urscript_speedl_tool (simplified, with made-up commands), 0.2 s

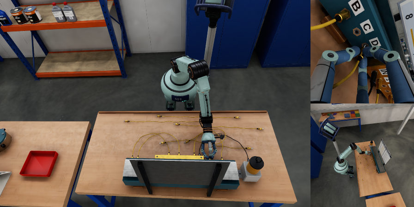R 221 1248 551, -4 30 -95, -87 -48 -12, 9, tips 0 -14 146, 9 4 145, -11 8 146. Base. Camera 1310, -8 78 62, 100 10 0

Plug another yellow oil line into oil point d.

speedl(in_tool([0.000, 0.000, 0.000, 0.00, 0.00, 0.00]), a=5)
rq_move(255)
set_thumb([0.000, 0.000, 0.000])
set_index([0.000, 0.000, 0.000])
set_middle([0.000, 0.000, 0.000])
set_base([0.000, 0.000, 0.00])
